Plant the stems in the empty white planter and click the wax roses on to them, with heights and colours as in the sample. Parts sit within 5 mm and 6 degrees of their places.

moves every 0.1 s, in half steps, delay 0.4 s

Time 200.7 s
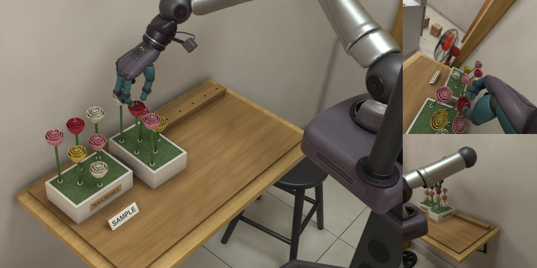C540 R473702524500600500420500441022t515529624i524565625m506566625r490540566l479539560e574635577

Rl500500501
hold
hold
R503500501
R505506502
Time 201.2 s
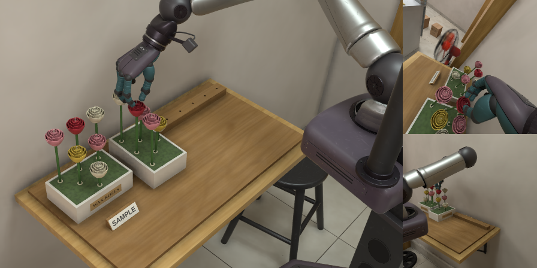C540 R473702524500600500420500441016t515532624i524564625m506564625r490540566l479539559e574635577

R504512500
R505518496
R503522492e494514502
R505524492e494514502
R504524494e494514502
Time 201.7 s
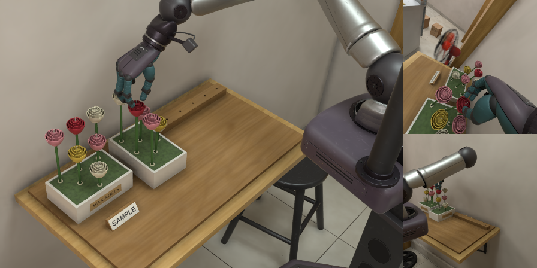C540 R473702524500600500420500441020t515529624i524564626m506564625r490540566l479539560e574635577

Re496510501
hold
R506516500i499498500m500499500
R506504500t500506499i499496499m500497499r500500499l500500499
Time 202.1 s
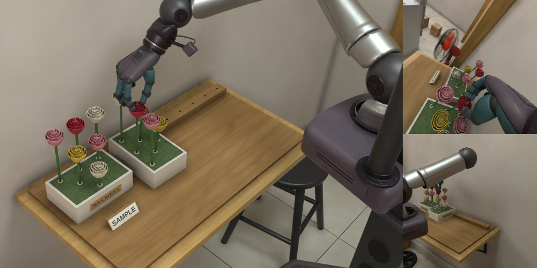C540 R473704523499600500419499441021t515529624i524564626m506565625r490540566l479539560e574636577

R506494500t501507499i499495499r500500497l501500497
R504492500m500496499
Rr500500497l501500497
Rl500501498
